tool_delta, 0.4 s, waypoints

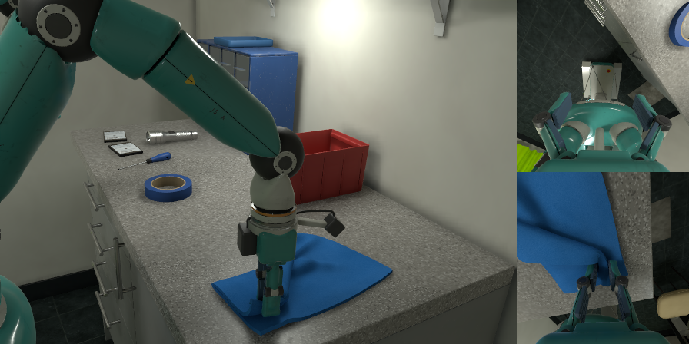R 32 426 551, 0 100 0, 26 0 -97, 20. L -469 262 923, 0 100 0, 96 0 -27, 96. Camera 454, 1 37 93, 100 -4 0

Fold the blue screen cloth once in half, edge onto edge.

R504501455500500498523 L500500500
